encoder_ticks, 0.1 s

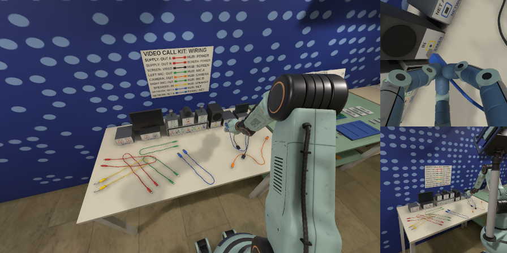R joints 25 33 109 -51 -22 -143, 590 -211 131, 72 -5 -70, -69 6 -72, 1, tips 0 -10 147, 8 2 143, -7 2 143. Torso joints 277. Base. Head -14 44. Camera 52 190 731, 70 -17 -69, -24 -97 0
2328,2422,3293,1470,1801,424,1,0,-10,147,8,2,143,-7,2,143,277,0,0,2048,1889,2548

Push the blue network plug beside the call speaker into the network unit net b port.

2363,2325,3362,1413,1798,464,0,0,-9,147,0,0,139,0,0,139,277,0,0,2048,1889,2548
